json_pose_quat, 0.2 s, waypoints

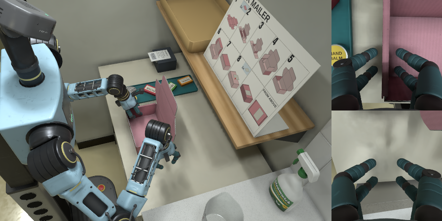R 420 -158 937, 18 2 -98, 98 7 18, 34, tips 18 -25 131, 19 25 131, -19 25 131, -19 -25 131. L 387 177 849, 37 0 -93, 0 -100 0, 30, tips 19 23 130, 19 -23 131, -19 -25 130, -19 22 131. Base. Camera 201 -649 1906, 24 58 -78, 95 -32 6
{"right": {"position": [0.420, -0.158, 0.937], "rotation": [0.060, 0.680, 0.728, 0.067], "gripper": 0.034, "thumb": [0.018, -0.025, 0.131], "index": [0.019, 0.025, 0.131], "middle": [-0.019, 0.025, 0.131], "ring": [-0.019, -0.025, 0.131]}, "left": {"position": [0.387, 0.177, 0.849], "rotation": [0.001, -0.982, 0.000, -0.191], "gripper": 0.030, "thumb": [0.019, 0.023, 0.130], "index": [0.019, -0.023, 0.131], "middle": [-0.019, -0.025, 0.130], "ring": [-0.019, 0.022, 0.131]}, "base": [0.000, 0.000, 0.000]}

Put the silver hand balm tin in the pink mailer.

{"right": {"rotation": [0.061, 0.679, 0.728, 0.067], "gripper": 0.035, "index": [0.019, 0.026, 0.131], "middle": [-0.019, 0.026, 0.131]}, "left": {"position": [0.387, 0.177, 0.850], "rotation": [0.001, -0.981, 0.000, -0.192], "gripper": 0.035, "thumb": [0.019, 0.025, 0.131], "index": [0.019, -0.026, 0.131], "middle": [-0.019, -0.026, 0.131], "ring": [-0.019, 0.026, 0.131]}}
